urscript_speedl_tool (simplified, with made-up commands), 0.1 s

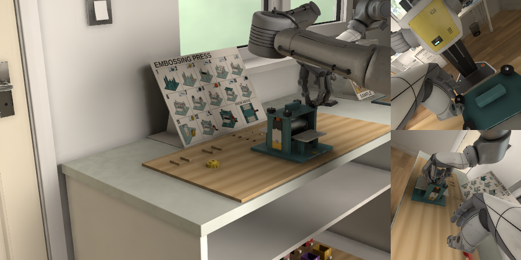R 460 325 1646, -1 100 0, -97 -1 -24, 29, tips 15 28 134, 25 73 135, 7 73 135, -11 43 71. L 340 365 1476, -1 100 0, -71 0 71, 19, tips 16 -32 134, 26 -68 135, 7 -68 135, -11 -47 60. Base. Camera 1281, -1 29 96, 100 3 0

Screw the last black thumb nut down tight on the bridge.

right: speedl(in_tool([0.000, 0.004, 0.000, 0.00, 0.00, 0.00]), a=5)
right: rq_move(183)
right: set_thumb([0.000, 0.000, 0.000])
right: set_index([0.000, 0.000, 0.000])
right: set_middle([0.000, 0.000, 0.000])
right: set_ring([0.000, 0.000, 0.000])
left: speedl(in_tool([0.000, 0.000, 0.000, -0.02, -0.01, -1.85]), a=5)
left: rq_move(191)
left: set_thumb([0.000, 0.013, 0.004])
left: set_index([-0.005, -0.024, 0.000])
left: set_middle([0.000, -0.013, 0.000])
left: set_ring([0.000, 0.000, 0.000])
set_base([0.000, 0.000, 0.00])
